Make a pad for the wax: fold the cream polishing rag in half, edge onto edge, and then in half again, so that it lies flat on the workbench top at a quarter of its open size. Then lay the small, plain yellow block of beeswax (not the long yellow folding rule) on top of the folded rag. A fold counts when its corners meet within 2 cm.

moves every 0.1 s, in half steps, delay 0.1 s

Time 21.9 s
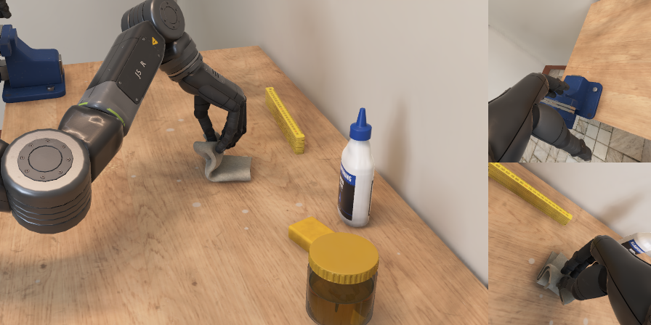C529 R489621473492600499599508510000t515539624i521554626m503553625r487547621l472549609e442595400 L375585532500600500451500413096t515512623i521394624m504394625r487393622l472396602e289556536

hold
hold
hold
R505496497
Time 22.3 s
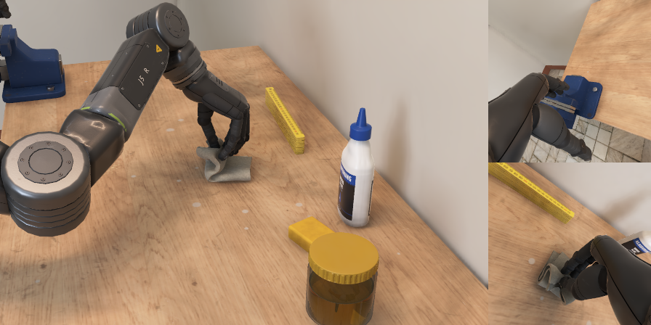C529 R489622473492600499599508510000t515539624i521554626m503553625r487547621l472549609e441595400 L374585532500600500451500413096t515512623i521394624m504394625r487393622l472396602e289556536

R512496493
R512496495
hold
hold
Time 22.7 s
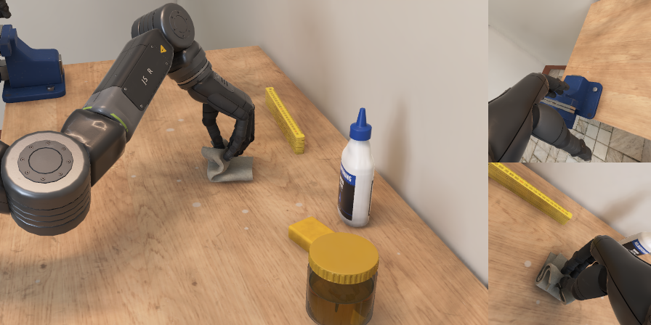C529 R491622473492600499599508510000t515539624i521554626m503553625r487547621l472549609e441595400 L374585532500600500451500413096t515512623i521394624m504394625r487393622l472396602e289556536

hold
Rt504535482i498478490m502492496r500502501l500502500
Rt502513494i499496497m501505499r500509501l498511501
Rt500487500i500516499m500517500r498525501l499522501
Rt499476501i500518500m500520501r499527500l500523500
Rt499474501i500521499m500518501r501518499
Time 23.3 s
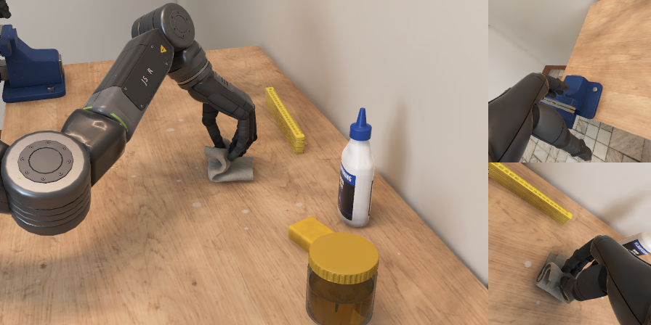C529 R491622473492600499599508510007t516538623i521560626m504561624r487559623l470561611e441595400 L374585532500600500451500413096t515512623i521394624m504394625r487393622l472396602e289556536

Rt500486500i500511499r502508499l501509499
Rt500497500i500504500m500503500l501506499
Ri500499500
Ri500499500
